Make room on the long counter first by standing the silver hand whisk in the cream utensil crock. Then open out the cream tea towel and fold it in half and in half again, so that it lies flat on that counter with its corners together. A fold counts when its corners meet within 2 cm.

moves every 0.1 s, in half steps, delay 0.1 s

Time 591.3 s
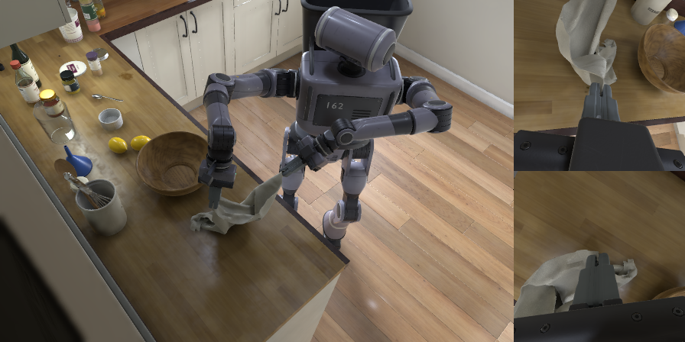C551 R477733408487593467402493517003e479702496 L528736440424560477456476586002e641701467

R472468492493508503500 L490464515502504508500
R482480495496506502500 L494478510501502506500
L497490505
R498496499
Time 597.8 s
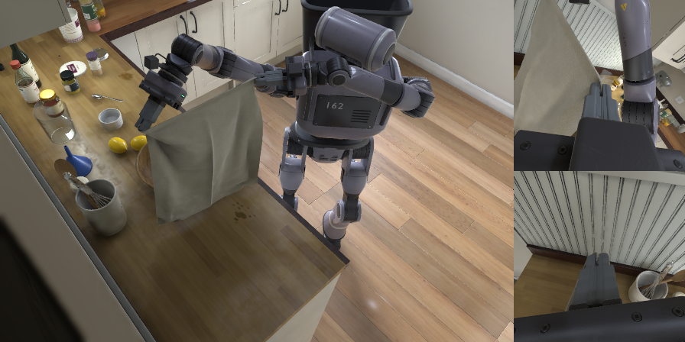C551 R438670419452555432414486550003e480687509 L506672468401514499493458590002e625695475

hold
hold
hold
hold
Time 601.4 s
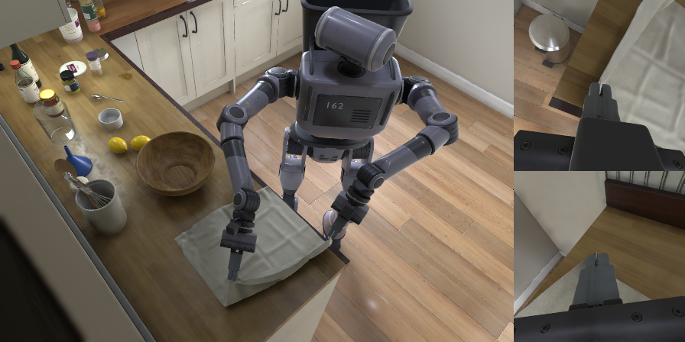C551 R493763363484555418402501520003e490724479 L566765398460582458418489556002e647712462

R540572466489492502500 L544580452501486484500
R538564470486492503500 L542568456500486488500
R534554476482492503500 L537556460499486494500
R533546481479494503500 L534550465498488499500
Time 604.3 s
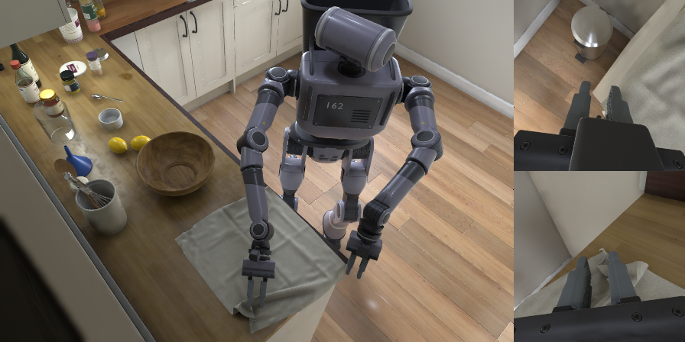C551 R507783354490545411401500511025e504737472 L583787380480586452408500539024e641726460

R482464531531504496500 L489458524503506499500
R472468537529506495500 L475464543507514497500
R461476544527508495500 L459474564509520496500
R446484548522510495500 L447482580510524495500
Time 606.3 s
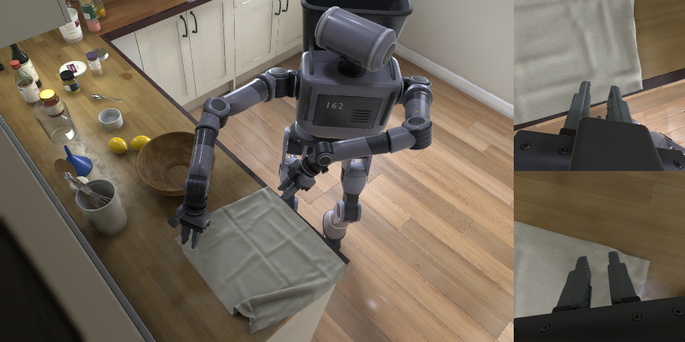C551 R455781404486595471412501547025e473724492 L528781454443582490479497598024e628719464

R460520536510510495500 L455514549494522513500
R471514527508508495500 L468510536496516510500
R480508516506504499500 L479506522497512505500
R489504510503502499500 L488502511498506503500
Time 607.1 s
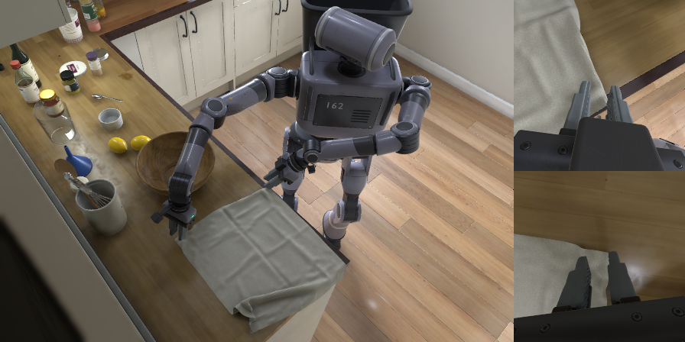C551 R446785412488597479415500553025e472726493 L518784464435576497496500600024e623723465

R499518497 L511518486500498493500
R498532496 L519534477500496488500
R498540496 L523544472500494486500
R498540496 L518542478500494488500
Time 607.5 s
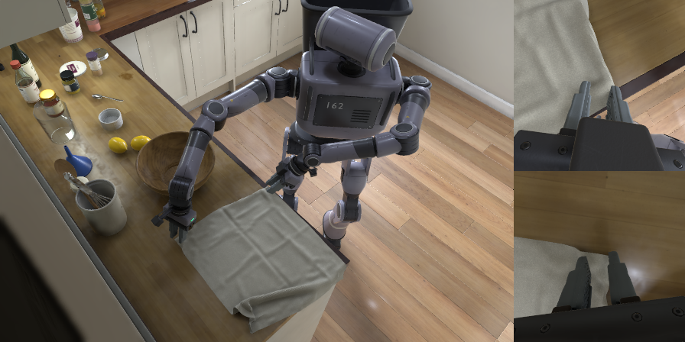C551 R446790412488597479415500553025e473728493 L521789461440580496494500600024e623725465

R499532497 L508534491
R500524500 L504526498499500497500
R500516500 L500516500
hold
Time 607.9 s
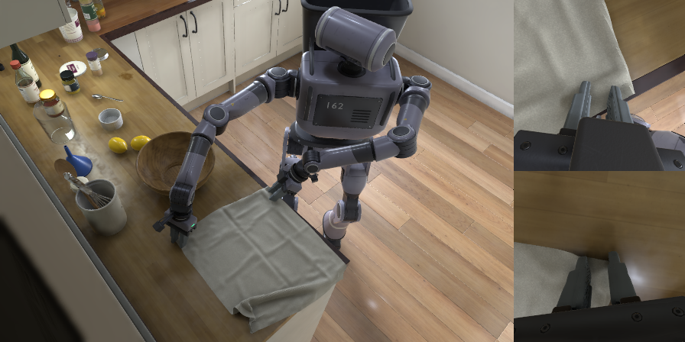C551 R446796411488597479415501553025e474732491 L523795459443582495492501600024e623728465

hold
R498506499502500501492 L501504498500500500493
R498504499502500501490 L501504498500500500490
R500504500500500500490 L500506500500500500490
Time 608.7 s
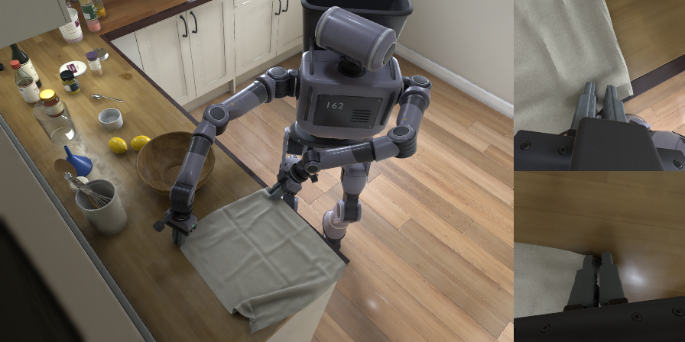C551 R446796411487597479415501553005e474732491 L523795459443582495492501600014e623728465

L498504499500500500500
L500504500
R498504499 L500504500501500498495
hold
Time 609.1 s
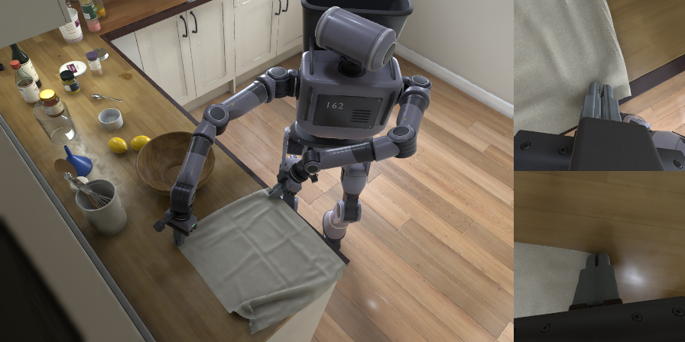C551 R446796411487597479415500553003e474732491 L523795459443582495492501600004e623728465

R499504502
L498504499
hold
hold
hold
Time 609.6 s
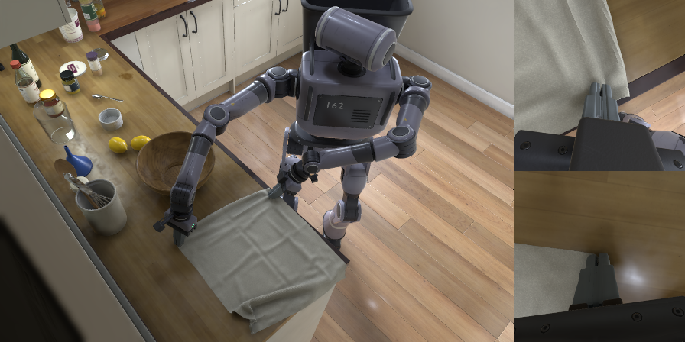C551 R446796411487597479415500553003e474732491 L523795459443582495492501600001e622728465

hold
R499502502 L498500499499500502500
R501496503 L497492501500500504500
R501486506500500500500 L496478502499498509500
R501476506 L494462506501498513500
R504468505 L493450507501498517500
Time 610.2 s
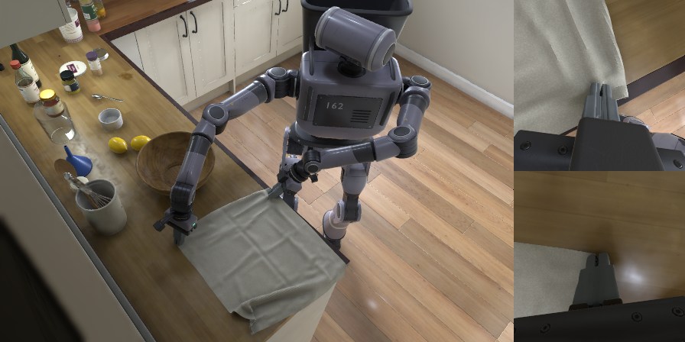C551 R446795412487597480415500553002e473731492 L522793459441580494491501600001e623727465

R504464505498500499500 L492446505500500519500e519472496
R503466507e490476515 L492450505501500517500
R501472506 L492458505502500515500
R502480501499500502500 L495470504502498511500
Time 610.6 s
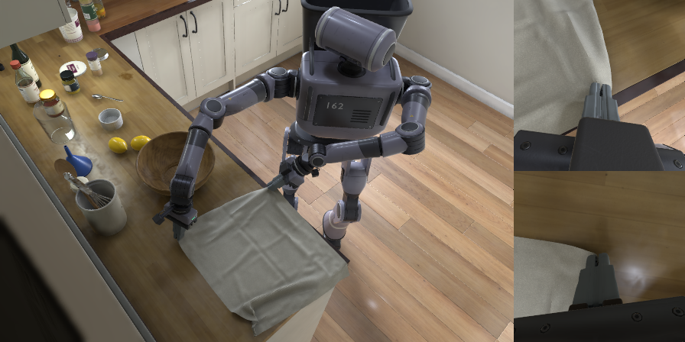C551 R447787413487597479415501553002e471727495 L521783460431573494491499600001e627722464

R502490501 L497482501500500507500
L497490501
R500498500
hold
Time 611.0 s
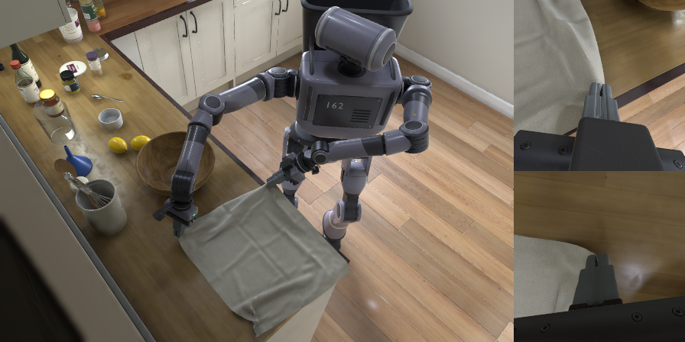C551 R447785413486597478415500553002e470725496 L520778461427568494490498600001e629721463

hold
hold
hold
hold
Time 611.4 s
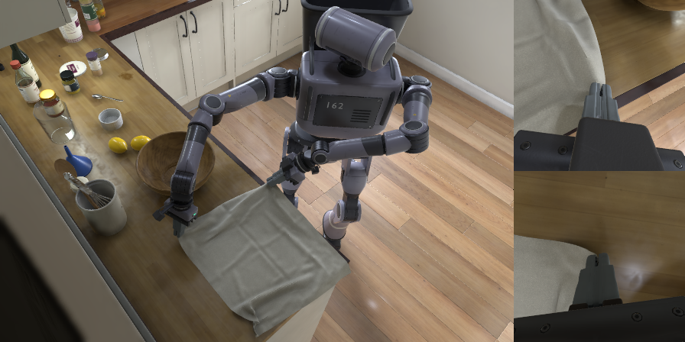C551 R447784413486597478415500553002e470725496 L520778461427568495490498600001e629721463

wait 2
R501500498 L503506495499498497500
R505500496 L506510487499496494500
R510502488497498501500 L511512476501494491500
R515502481496496502500 L517514466500492488500
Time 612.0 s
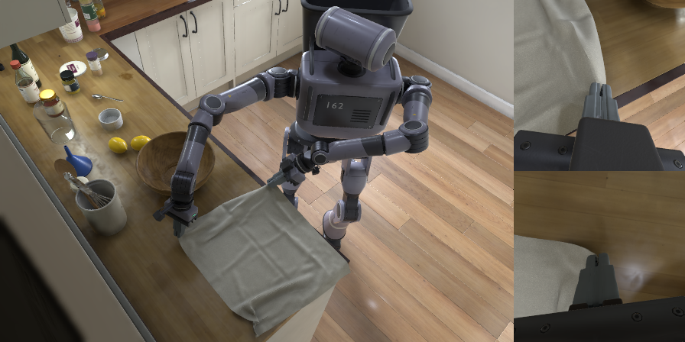C551 R447784413486597478415500553002e471725495 L521779459429570493489498599001e629721463

R519504477495494504500 L526514459501490484500
R524504473493494503500 L531512455502488482500
R524504470493494503500 L532514457502486482500
R521504471493494503500 L532518457503486483500
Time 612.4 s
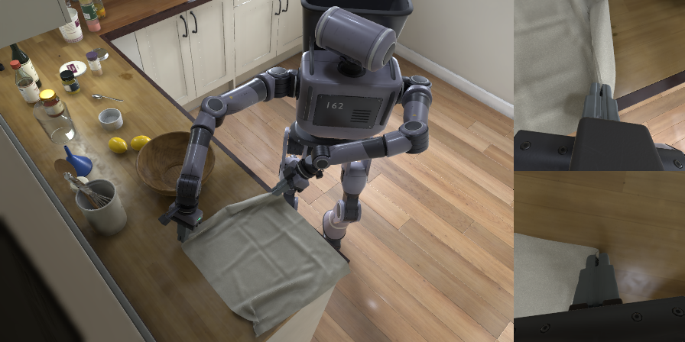C551 R451785408485595474413500550002e472725493 L525782451437577489482499598001e629721463

R520504472493494503500 L528524459503486483500
R517506477493494503500 L525532464503488483500
R513506482493496503500 L520536472501490487500
R510506488496496502500 L516534479502492489500
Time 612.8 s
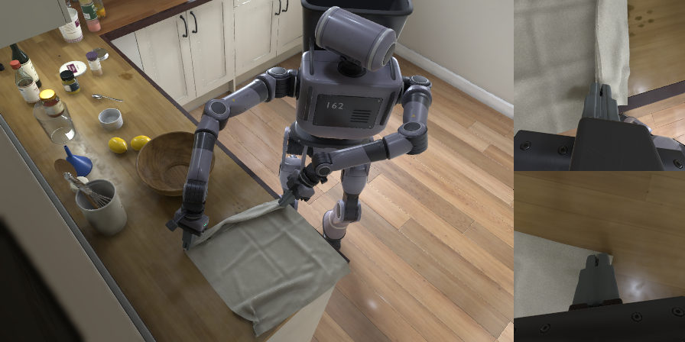C551 R456786402484594468411500546002e475726491 L532788442450585485472500596001e628723463

R507502493496498502500 L510526488503496492500
R503502495 L505518492
L502510497499498497500
hold
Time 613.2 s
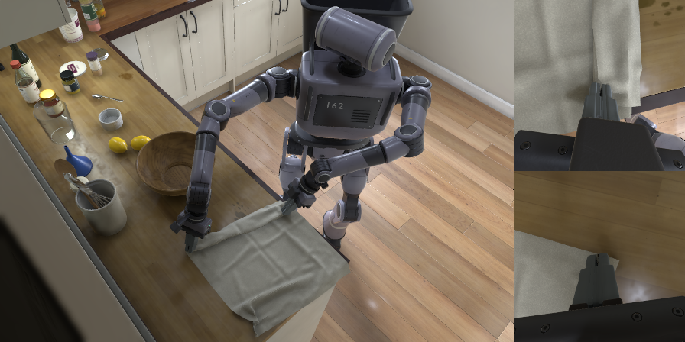C551 R457787401483593466411500545002e475727490 L534793439454587485469500595001e627725463

L500500500500500500500
hold
hold
R498500503 L498500503
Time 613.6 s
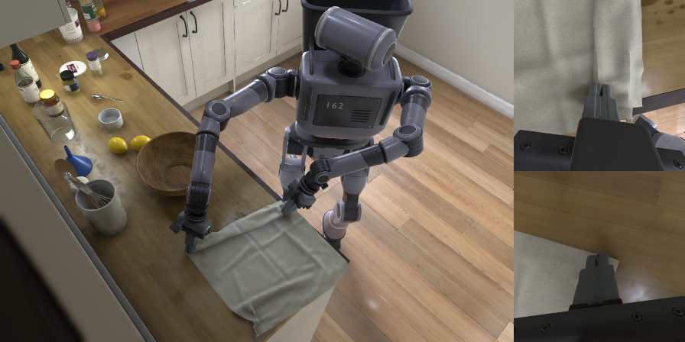C551 R457787400483593466411500545002e475727490 L534793439454588485469500595001e627725464

R494500506 L493500507501502503500
R489500510503502499500 L487500513498504506500
R486500515504504498500 L482500517497506508500
R482500522505506496500 L477500521498508511500
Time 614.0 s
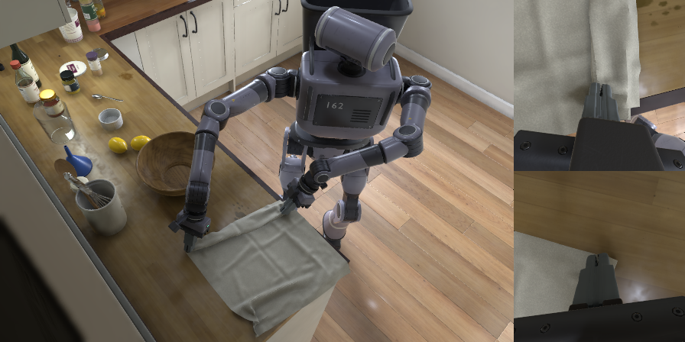C551 R455787402483593467411500546002e474727491 L532793441451586485471500596001e626726464

R476500527505506496500 L473500528497510512500
R476500527507506497500 L472500530496510514500
R477500526507506497500 L470500528496510514500
R479500522506506499500 L475500524497508512500
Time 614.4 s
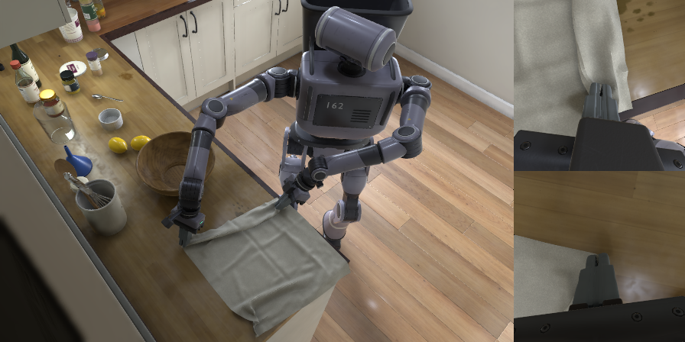C551 R451787407484595472413500549002e472726494 L526793447443581487478500597001e626727464

R483500520504506498500 L480500520498508511500
R489500514 L486500515
R493500507501502498500 L490500508500504504500
L495500504
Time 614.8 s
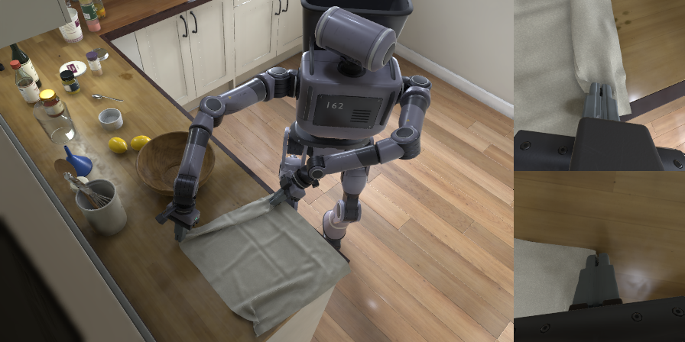C551 R448787411485595474415500552002e470726495 L523793451438577489482500598001e625728464

hold
R500500500
hold
hold
L500500500500500500522
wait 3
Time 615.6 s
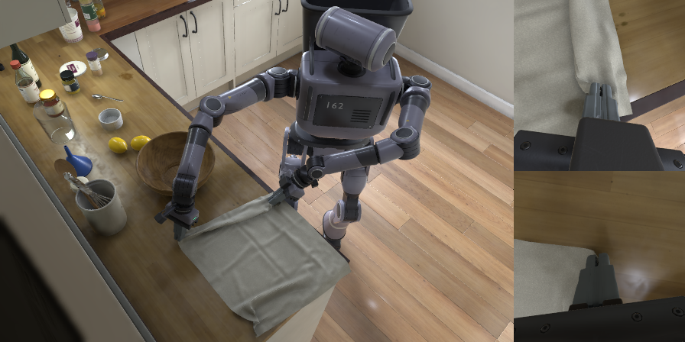C551 R447787411485596475415500553002e470726495 L522793451437577489483500599001e625729464

hold
hold
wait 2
L502492501
L505484503
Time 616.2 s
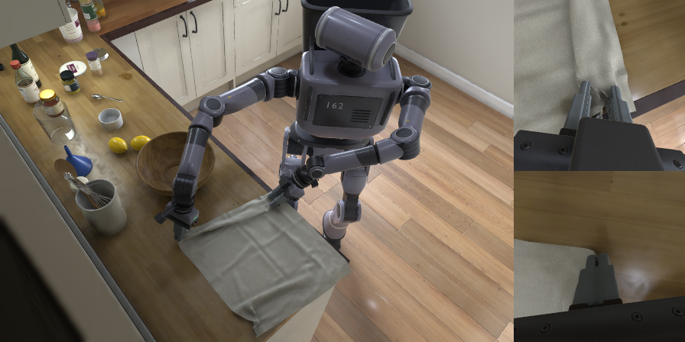C551 R447787411485596475415500553002e470726495 L522793451437577489483500599023e625729464

L509472508499502497500
L509466513e509468501
L502468523501504498500e503472502
L494478532503508499500e493486503
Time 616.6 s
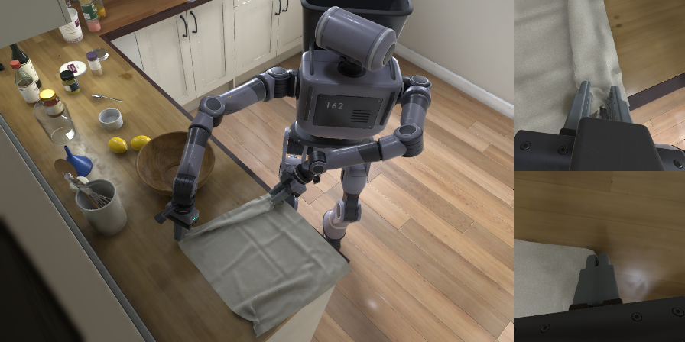C551 R447787411485596475415500553002e470726495 L524788453437577490484500599023e627724464

L485488538504510498500
L482496540503508499500
L485500531503506499500
L490500520
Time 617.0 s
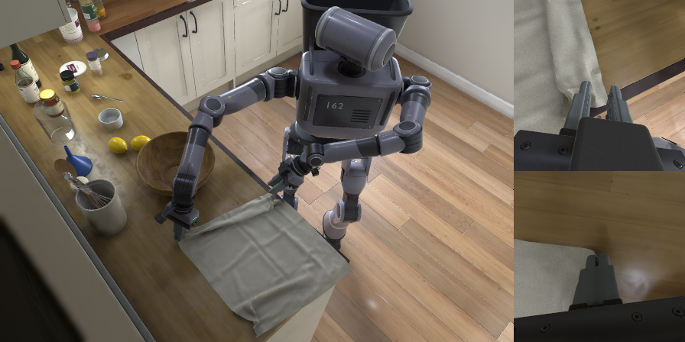C551 R447787411485596475415500553002e470726495 L521785461438578495490498599023e624722465

L495500508500502500500
hold
hold
L502512497501500498500
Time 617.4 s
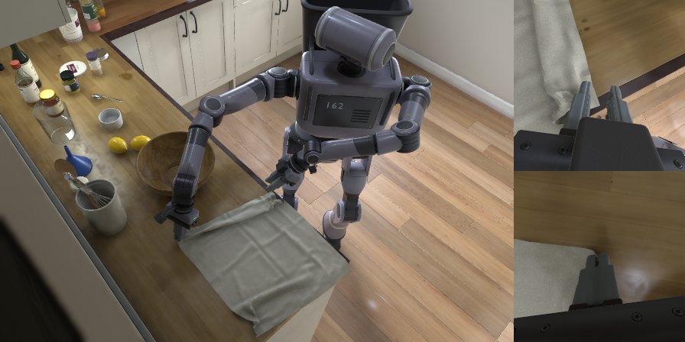C551 R447787411485596475415500553002e470726495 L520785463438578496491498600023e623722465

L505524496499500497500
L506534494499500494500
L504538493
L503536495499500497500
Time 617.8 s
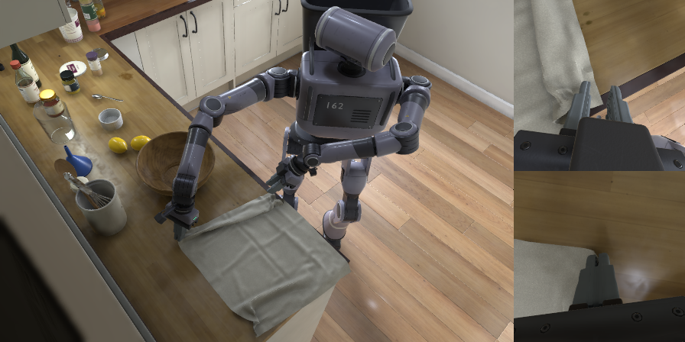C551 R447787411485596475415500553002e470726495 L521789462439579496491499600023e623724465

L501528498
L500516500
L500510500
L500506500
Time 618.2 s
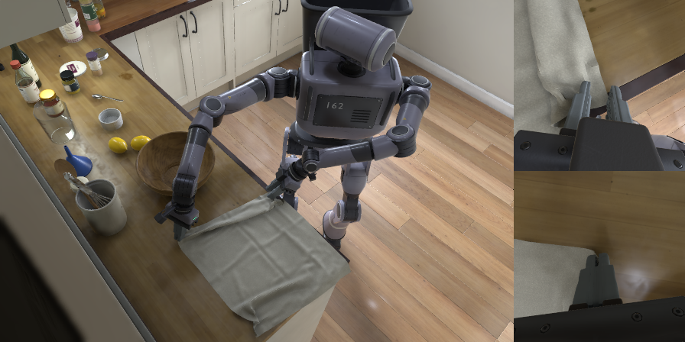C551 R447787411485596475415500553002e470726495 L521795461440580496491499600023e622728465

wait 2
L502506501501500498493
L503504499501500498490
L502504501501500498490
L500504500500500500490
L502504501500500500493
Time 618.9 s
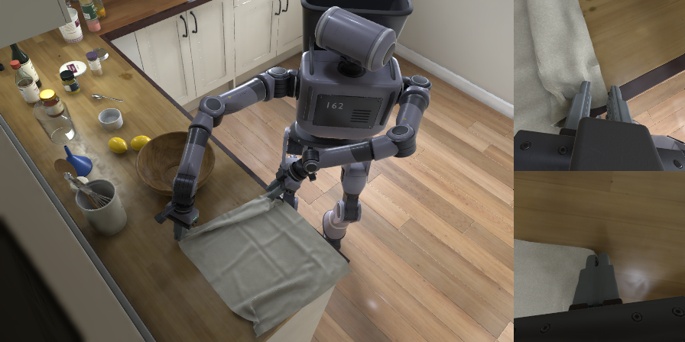C551 R447787411485596475415500553002e470726495 L521795461440580496491499600014e622728465

L502504501501500498493
L500504500501500498493
hold
L502504501500500500495
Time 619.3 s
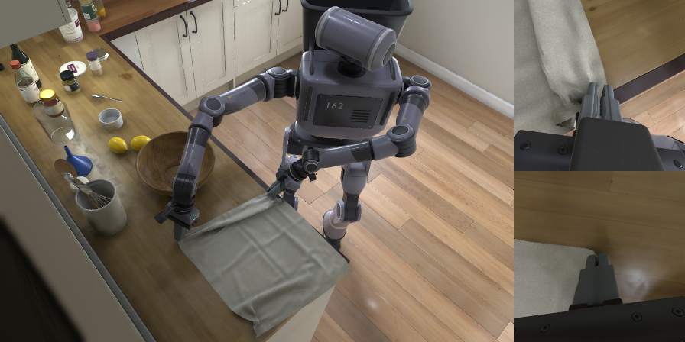C551 R447787411485596475415500553002e470726495 L521795461440580496491499600004e622728465

hold
hold
L500504500
hold
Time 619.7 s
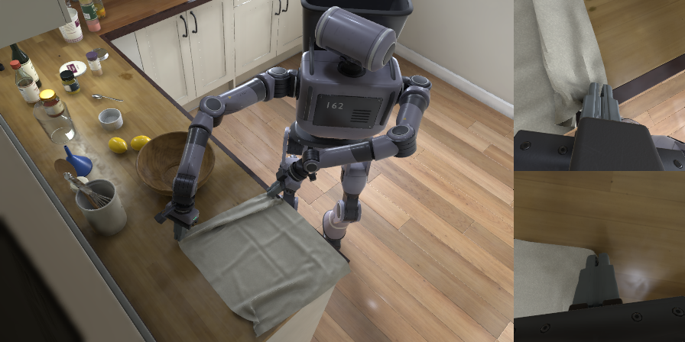C551 R447787411485596475415500553002e470726495 L521795461440580495492499600002e622728465

hold
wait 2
R497494501 L498496499502500501500
R497486501 L496486500501500506500
R497472501499498502500 L494466498500498512500
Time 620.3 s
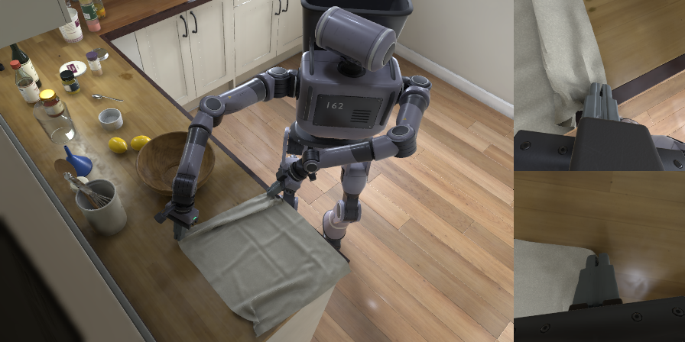C551 R447786411485596475415500553002e470726495 L521795461440580496492499600002e622728465

R497458501 L494448498499498516500
R496442502499498502500 L492430497501498522500
R494432501499498502500 L489418498503496525500
R494420501497498505500 L488408500503496528500
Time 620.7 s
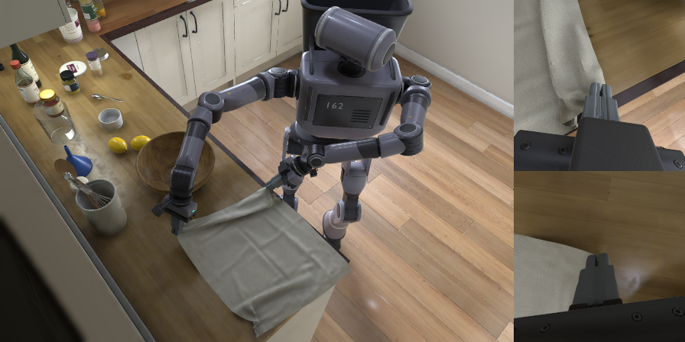C551 R446776411484595474414500551002e470723497 L519783461430571495490497599002e626724464

R493412503494498506500 L485400505505496529500e530464498
R492402505490498508500 L484392506510496530500
R490396505489498510500e498456522 L485388509512496529500
R490392505488500511500 L485386509514496530500
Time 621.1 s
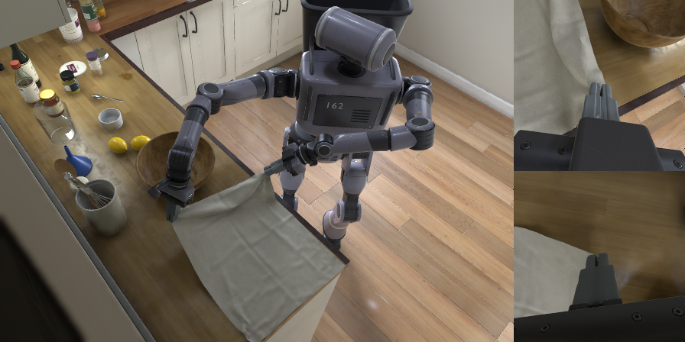C551 R445756412480593468413498550003e469716500 L516761462416555496488490599002e632717463

R491390504488498511500 L486384508513494532500
R490390505486498510500 L485384509513494532500
R489390507486498510500 L486384508512496529500
R490394505486498510500 L487388509513496525500
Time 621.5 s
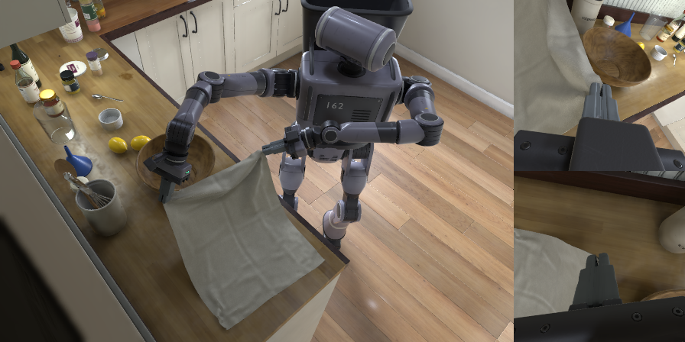C551 R442733414473587459413496549002e470707504 L513736464406535497488477597002e636712463

R491398504487498513500 L489392507510496521500
R492404502484500514500 L489398507508498517500
R493408503484500514500 L489404507507500511500
R492410505484500514500 L490406505507500507500
